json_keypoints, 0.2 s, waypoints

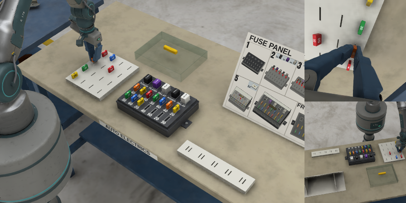R 562 76 43, 0 0 -100, 18 98 0, 8. Base. Camera -552 -984 1221, 59 41 -70, 50 -86 -8
{"arm": {"points": [562.8, 76.7, 162.9, 560.0, 62.8, 42.9, 565.0, 90.1, 42.9]}, "base": [0.0, 0.0, 0.000]}

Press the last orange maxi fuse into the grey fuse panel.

{"arm": {"points": [559.8, 70.0, 203.5, 557.4, 60.0, 83.6, 561.0, 79.6, 83.5]}}
